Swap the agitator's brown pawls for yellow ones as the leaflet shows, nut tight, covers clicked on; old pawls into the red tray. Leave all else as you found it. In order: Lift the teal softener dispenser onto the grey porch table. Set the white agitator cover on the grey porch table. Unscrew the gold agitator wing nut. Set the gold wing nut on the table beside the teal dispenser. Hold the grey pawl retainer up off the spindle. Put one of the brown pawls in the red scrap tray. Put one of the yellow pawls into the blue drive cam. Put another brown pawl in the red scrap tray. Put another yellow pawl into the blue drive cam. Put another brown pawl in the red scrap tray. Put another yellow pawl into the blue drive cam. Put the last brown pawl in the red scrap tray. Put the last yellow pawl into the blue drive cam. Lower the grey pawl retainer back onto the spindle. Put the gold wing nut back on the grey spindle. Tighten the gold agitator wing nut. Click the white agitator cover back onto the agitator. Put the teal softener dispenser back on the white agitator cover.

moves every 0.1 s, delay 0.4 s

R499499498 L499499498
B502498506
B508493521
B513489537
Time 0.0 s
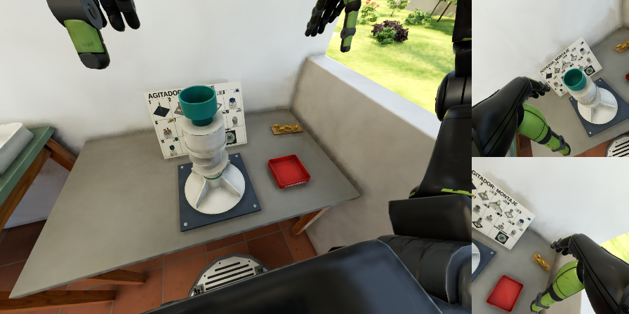C550 R546524352500600500475500597096t515488623i521606624m504606625r487607622l472604602e597533310 L472510295500600500526500404096t515512623i521394624m504394625r487393622l472396602e409492258

R500501504 B516487543
B514488537
B508493520
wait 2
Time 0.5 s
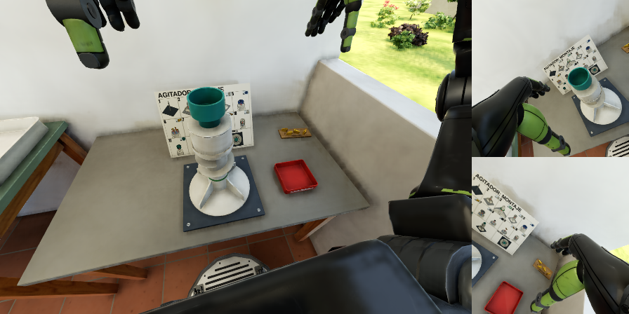C550 R546523352499600501475499597096t515488623i521606624m504606625r487607622l472604602e599533308 L472509295499600501526501404096t515512623i521394624m504394625r487393622l472396602e409492260

hold
hold
hold
hold
hold
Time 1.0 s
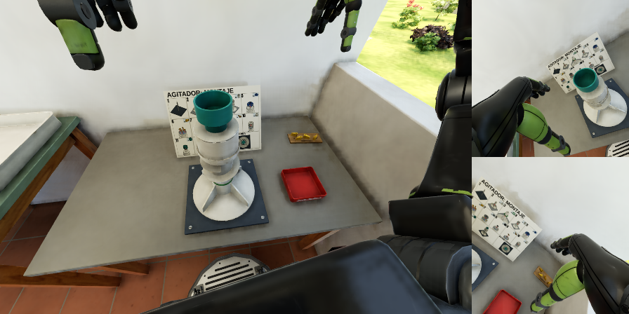C550 R546523351500600501475499597096t515488623i521606624m504606625r487607622l472604602e597532311 L472509294500600501526501404096t515512623i521394624m504394625r487393622l472396602e409492258

hold
R489499494500499500500e499496499 L490503500t500498501i500502501m500502500r500502500l500502501e491502494
R479500491500498500500e498491499 L482508504500501500500t500489501i500512501m500512500r500512500l500509505e482504488
R468501487501498500500e495485498 L472513508500503500500r500512500l500508504e475507483
R460501483501497500500e493480497 L466517511500503500500t500487500i500512500m500512500r500512500l501507503e470510479
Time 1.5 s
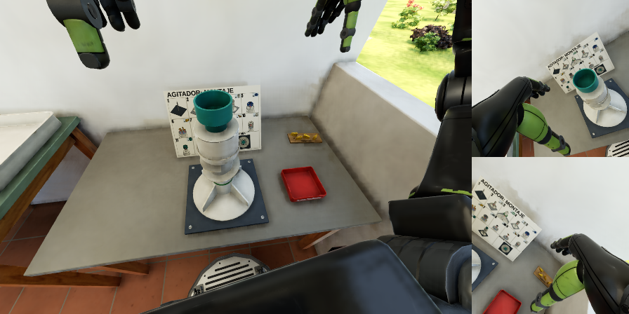C550 R546524352499600500475500597096t515488623i521606624m504606625r487607622l472604602e597533310 L472510295499600500526500404096t515512623i521394624m504394625r487393622l472396602e409492258

R455501480500496500500e489476497 L462520512501503499500t500488500i500511500m500512500r500512500l501511503e469516481
R453501479500496500500e486474497 L461522513501503500500t500495500i500502500m500502500r500507500l500504502e468523488
R454503480500497500500e480479502 L461524514500504500500t500483500i500509500m500506500r500506500l499504501e470527493
R455506481500497500500e475486508 L461525515500504500500t500495500i500501500m500501500l499499499
R454509481500496501500e473491511 L460525514500503500500t501483499i500509500m500506500l499499499
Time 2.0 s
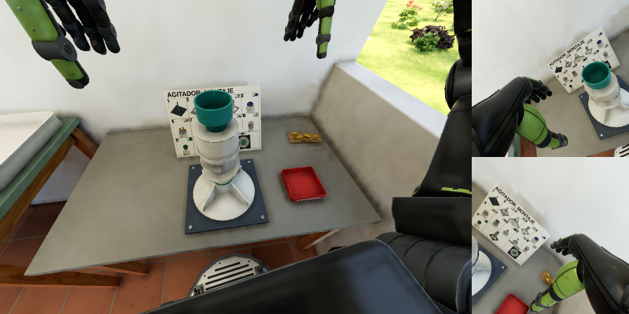C550 R531525346500600501471499596096t515488623i521606624m504606625r487607622l472604602e595527310 L459517299499600500523500403075t515498624i521409625m504407625r488407622l473407608e399495251

R454512481500496501500e471492511 L461524513501503500500t500505500i500499500m500502500l499498499
R456516481500496500500 L461524513501503500500i500499500m500502500l499497499
R459521482500496500500 L462523513500503500500
R465524486500497501500 L466520512500503501500
R474525489500498501500 L472518510501503501500
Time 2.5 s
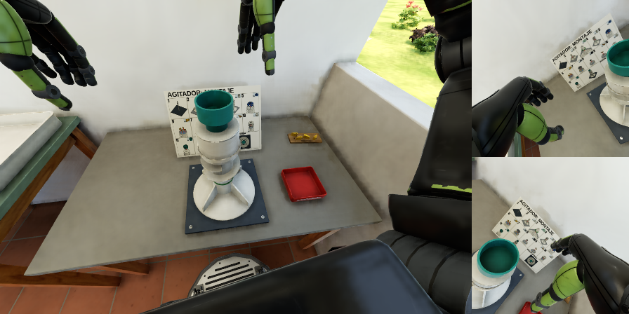C550 R505529335500600501464499593096t515488623i521606624m504606625r487607622l472604602e584516312 L437531308500600500516500401051t516482624i521418626m504415625r488415622l473416611e382510246

R487524493 L479513508
R497522496500499500500 L486508505500501500500
R502519499 L494503502
R503515500
R502509500 L501499499
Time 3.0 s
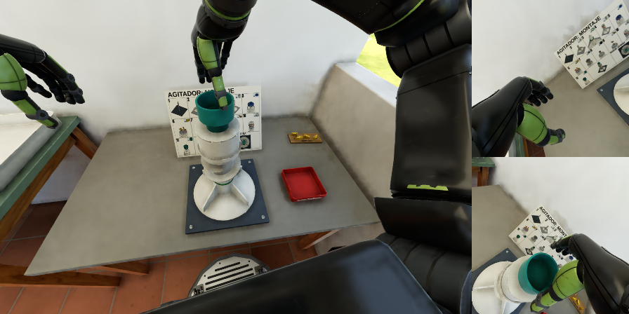C550 R486542328500600501459499591096t515488623i521606624m504606625r487607622l472604602e570516318 L419543314500600501510501401060t515490625i521416626m504416625r488415622l473417611e373525240

hold
hold
hold
hold
hold
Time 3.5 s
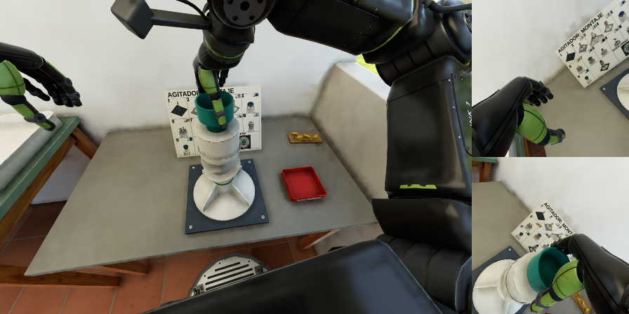C550 R486550328500600501459500591096t515488623i521606624m504606625r487607622l472604602e569520320 L415545316500600500509500400060t515490625i521416626m504416625r488415622l473417611e371527238

R502498499 L503498499
L503497499
R502498499
hold
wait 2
Rt500504501i500495501m500495500r500495500l500497502
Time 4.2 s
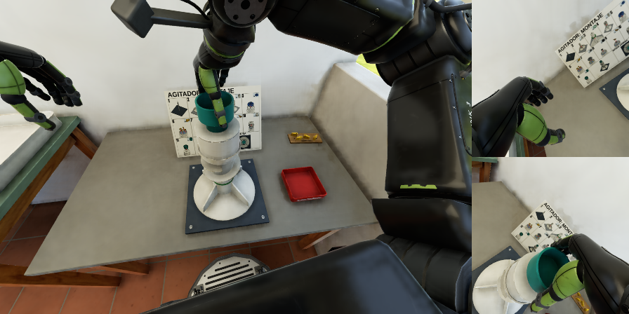C550 R486550328500600501459499591096t515488623i521606624m504606625r487607622l472604602e570520320 L416544316500600500509500400060t515490625i521416626m504416625r488415622l473417611e372527238

hold
Ri500493501m500495500r500495500l500497502
Rt500507500i500494500m500495500r500495500l500496502
Rt500506500i500495500m500495500r500495500
Rt500505500i500501500m500495500r500495500l500497501
Rt500505500m500495500r500495500l500499501
Rt500506500i500502500m500499500r500495500
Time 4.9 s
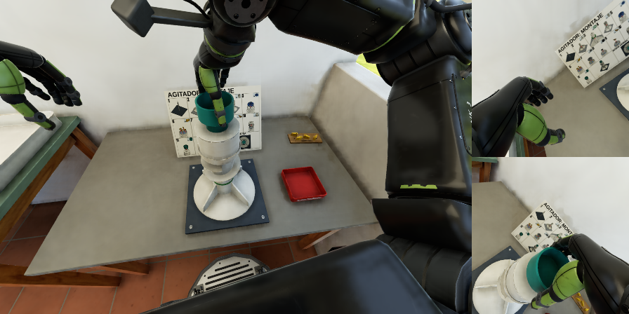C550 R486550328500600501459499591093t515492624i521599625m504601625r488601622l472601604e570520320 L416544316500600500509500400060t515490625i521416626m504416625r488415622l473417611e372527238

Rt500506500m500501500r500495500l501491504
Rt500501500m500499500r500498500l500498501
Rt500511501i500494501m500493500l500497501
Rt501525499i500486502m500489500r500496500
Rt502538496i499480502m500487500r500495500
